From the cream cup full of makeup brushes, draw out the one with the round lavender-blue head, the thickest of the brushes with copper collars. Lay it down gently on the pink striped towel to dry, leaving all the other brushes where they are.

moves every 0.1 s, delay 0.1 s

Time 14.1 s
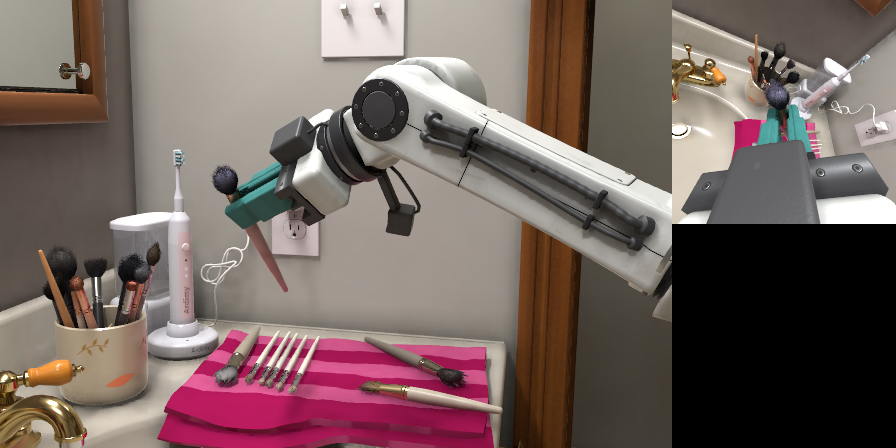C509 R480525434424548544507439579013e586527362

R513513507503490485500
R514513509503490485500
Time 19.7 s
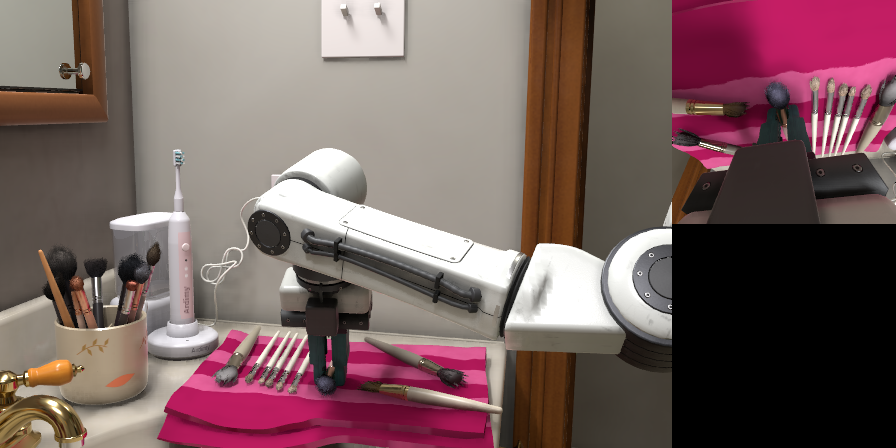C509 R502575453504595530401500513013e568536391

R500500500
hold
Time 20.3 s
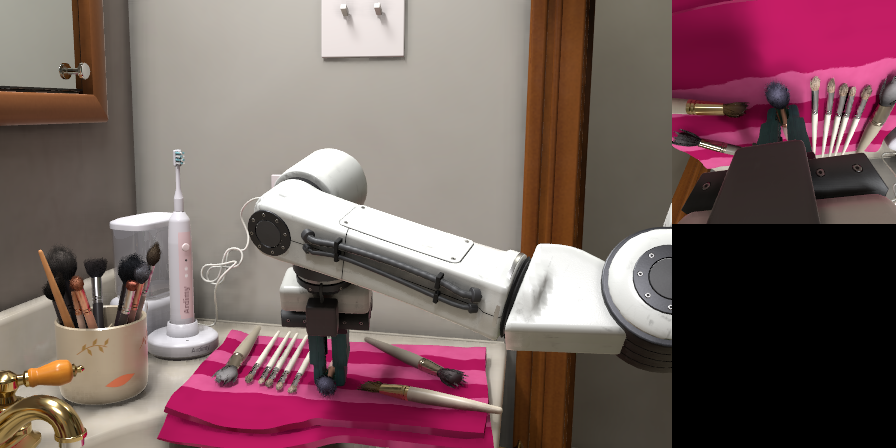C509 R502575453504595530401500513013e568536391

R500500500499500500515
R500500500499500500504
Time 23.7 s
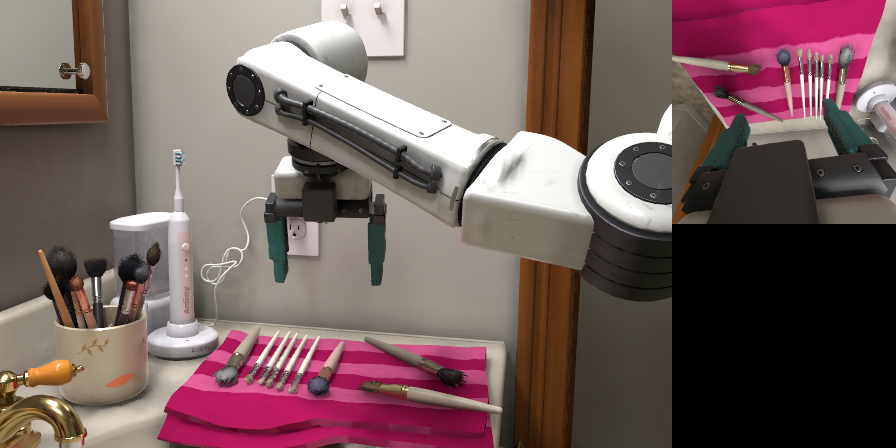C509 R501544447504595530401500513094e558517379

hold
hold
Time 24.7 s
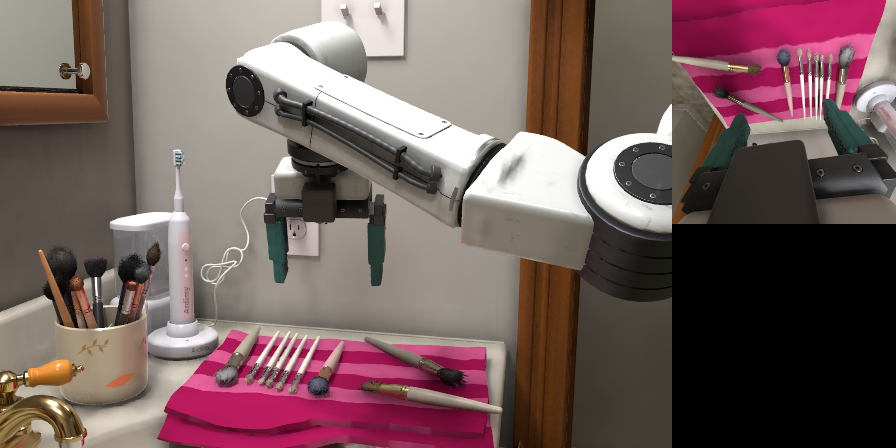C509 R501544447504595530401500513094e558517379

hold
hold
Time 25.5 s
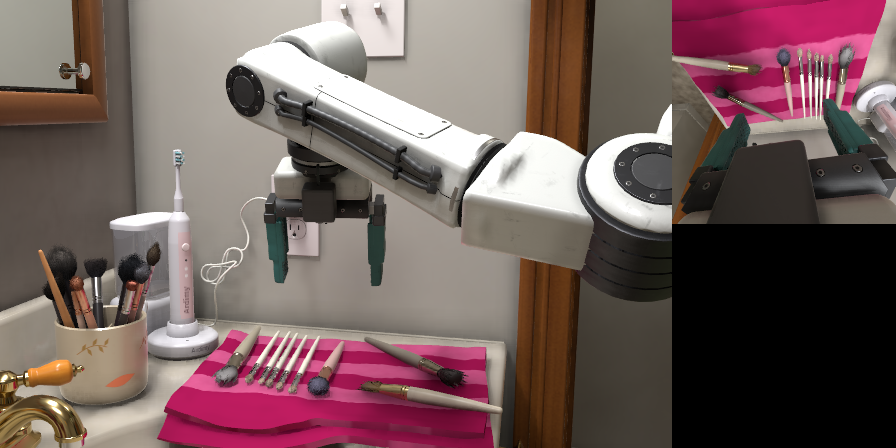C509 R501544447504595530401500513094e558517379

hold
hold
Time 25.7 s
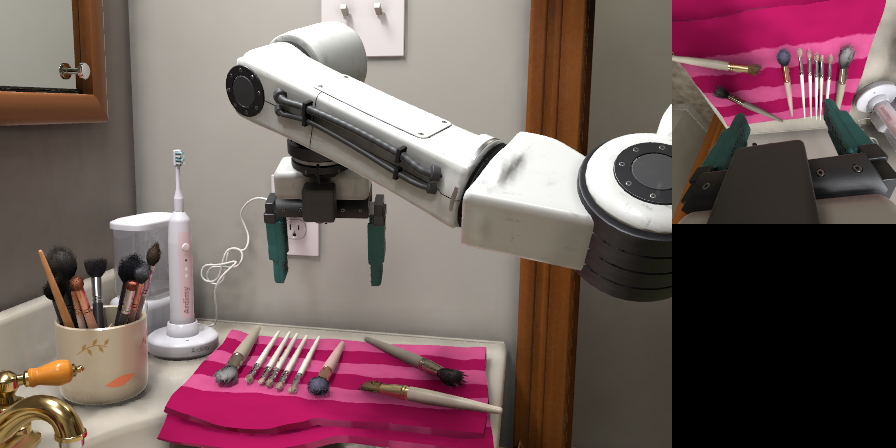C509 R501544447504595530401500513094e558517379

hold
hold
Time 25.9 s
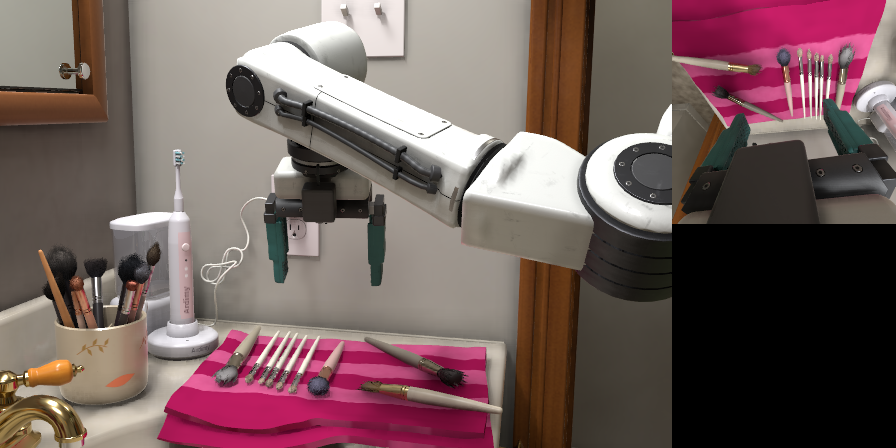C509 R501544447504595530401500513094e558517379

hold
hold
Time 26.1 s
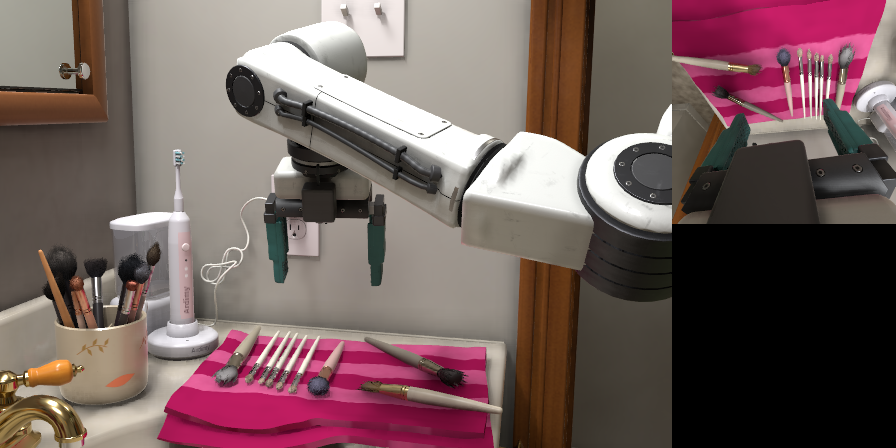C509 R501544447504595530401500513094e558517379

hold
hold
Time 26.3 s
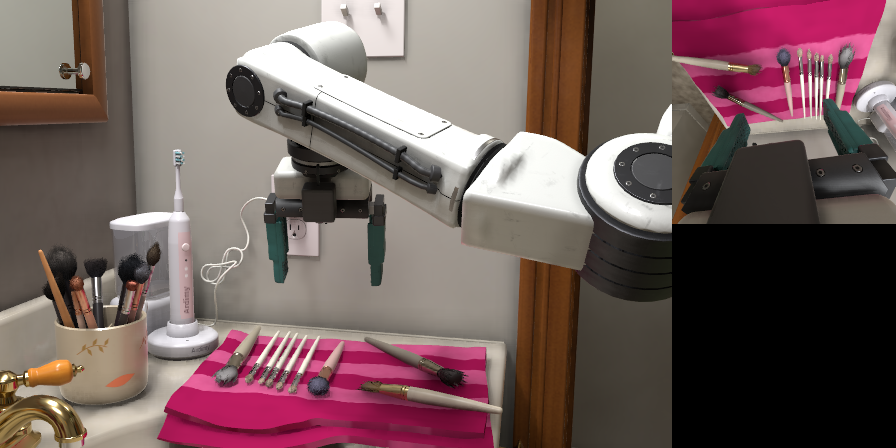C509 R501544447504595530401500513094e558517379

hold
hold
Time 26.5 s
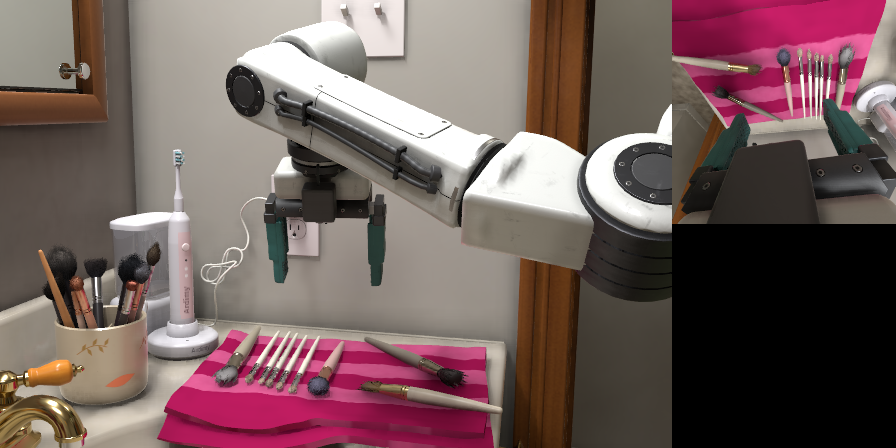C509 R501544447504595530401500513094e558517379

hold
hold
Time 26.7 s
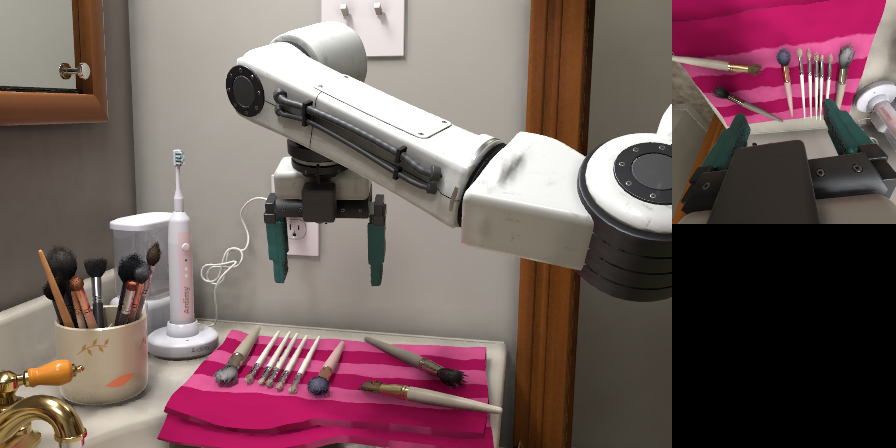C509 R501544447504595530401500513094e558517379

hold
hold
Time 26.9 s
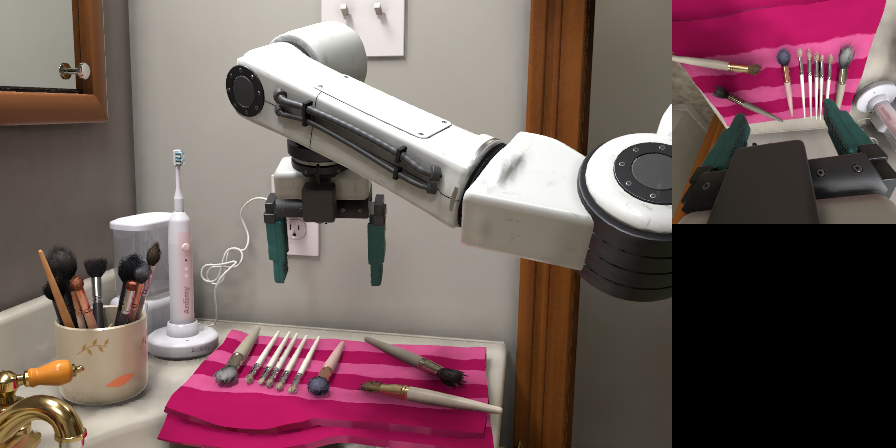C509 R501544447504595530401500513094e558517379

hold
hold
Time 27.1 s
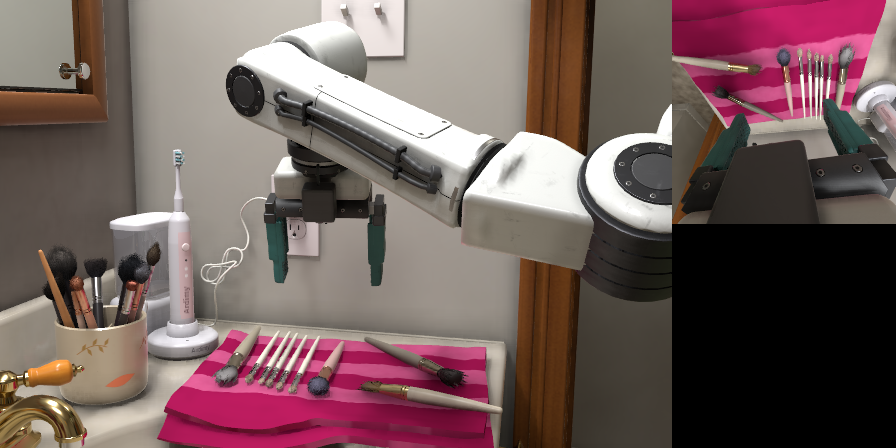C509 R501544447504595530401500513094e558517379

hold
hold
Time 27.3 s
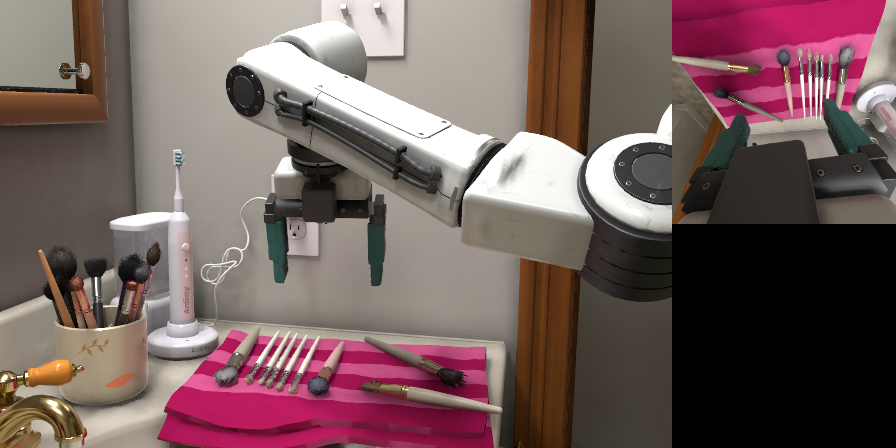C509 R501544447504595530401500513094e558517379

hold
hold
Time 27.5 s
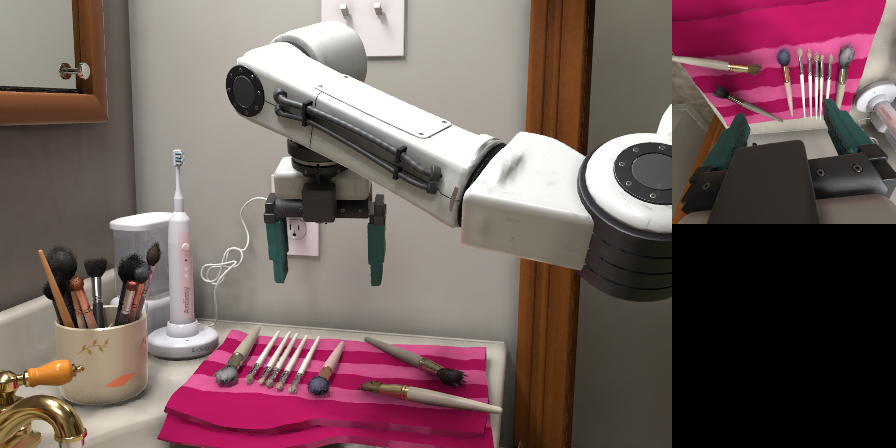C509 R501544447504595530401500513094e558517379

hold
hold
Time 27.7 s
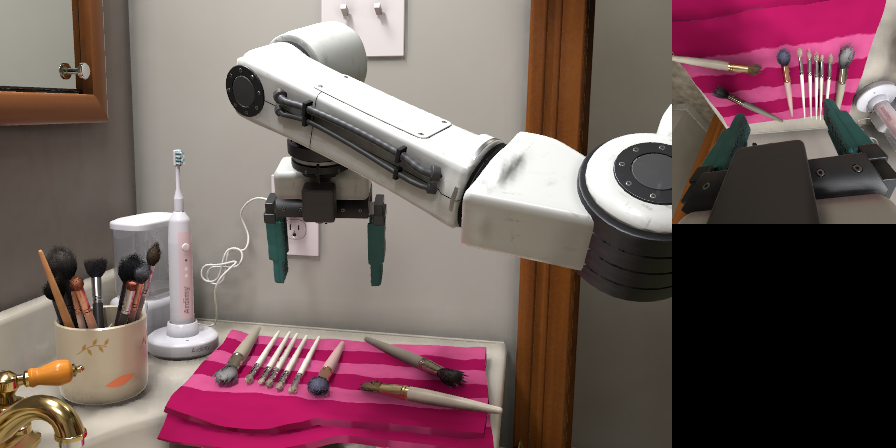C509 R501544447504595530401500513094e558517379

hold
hold
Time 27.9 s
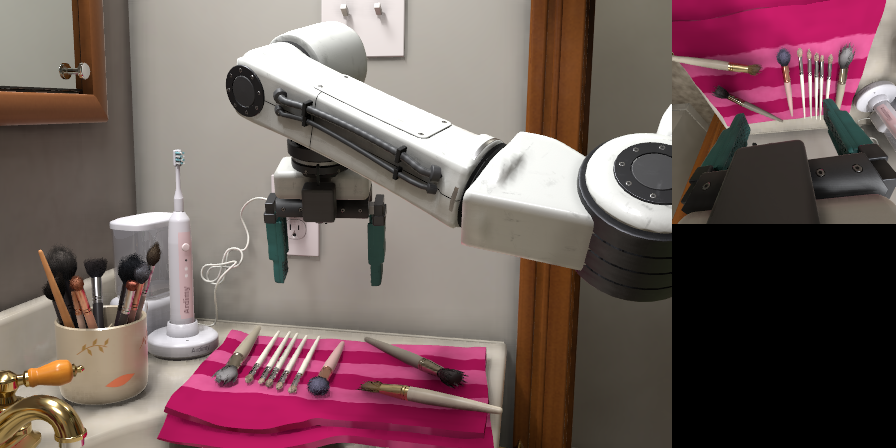C509 R501544447504595530401500513094e558517379

done
